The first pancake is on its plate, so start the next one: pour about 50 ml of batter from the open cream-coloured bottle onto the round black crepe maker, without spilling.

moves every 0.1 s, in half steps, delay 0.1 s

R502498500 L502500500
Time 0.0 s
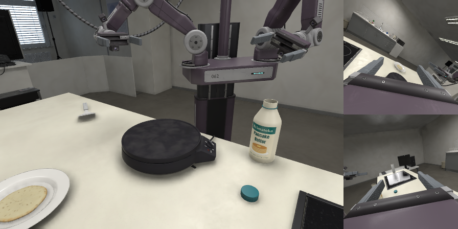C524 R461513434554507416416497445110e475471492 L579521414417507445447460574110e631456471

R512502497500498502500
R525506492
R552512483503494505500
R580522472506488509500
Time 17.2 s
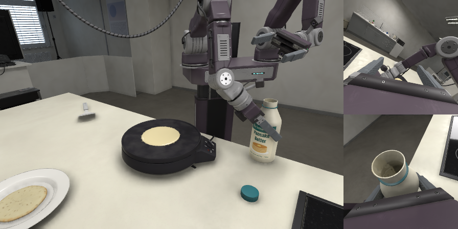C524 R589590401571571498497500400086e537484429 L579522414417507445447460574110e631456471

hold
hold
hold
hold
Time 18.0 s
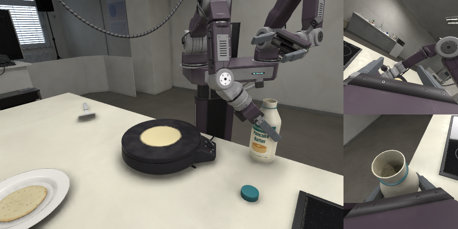C524 R588590401571571498497500400086e537484429 L579521414417507445447460574110e631456471

hold
R499498502
R491492504
R483482504
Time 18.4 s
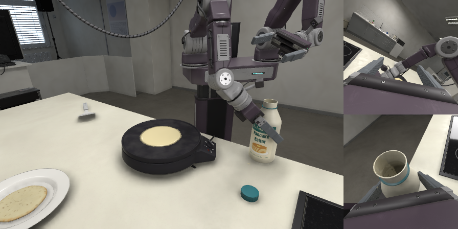C524 R588590401571571498497500400110e536483429 L579522414417507445447460574110e631456471

R466462502
R451446502
R445436503
R446434505
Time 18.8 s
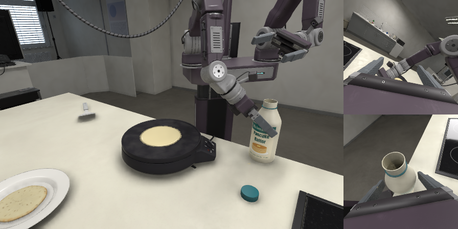C524 R581583401571571498497499400110e532478432 L579522414417507445447460574110e631456471

R448432505
R451430504
R454428505
R458428504
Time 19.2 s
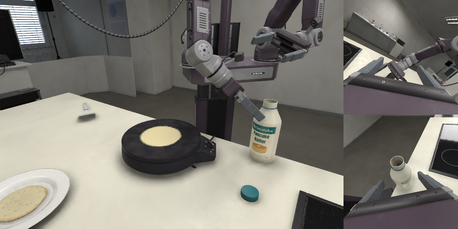C524 R570568402571571497497499400110e525468441 L579521414417507445447460574110e631456471

R470444503
R482464502
R492482502
hold
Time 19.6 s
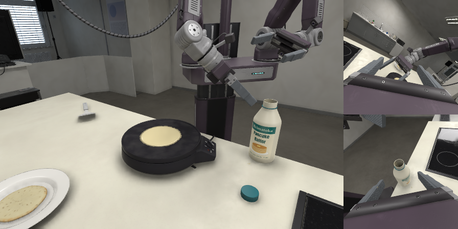C524 R563556402570571498497500400110e522462447 L579521414417507445447460574110e631456471

hold
hold
hold
hold
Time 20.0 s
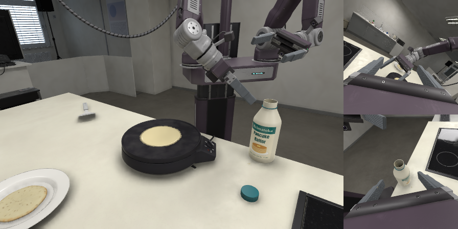C524 R562556402571571498497500400110e522462448 L579522414417508445447460574110e631456471

hold
hold
hold
hold
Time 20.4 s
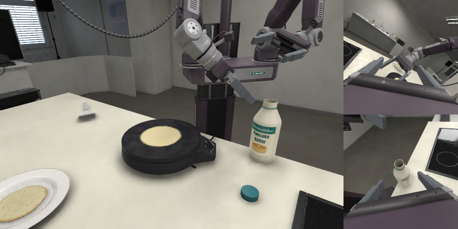C524 R562556402571571498497500400110e522462448 L579521414417508445447460574110e631456471

hold
hold
hold
hold
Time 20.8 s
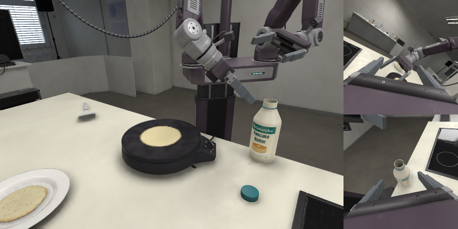C524 R562556402571571498497500400110e522462448 L579521414417508445447460574110e631456471

hold
hold
hold
hold
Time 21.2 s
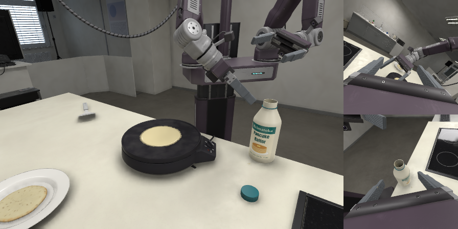C524 R562556402571571498497500400110e522462448 L579521414417508445447460574110e631456471

done
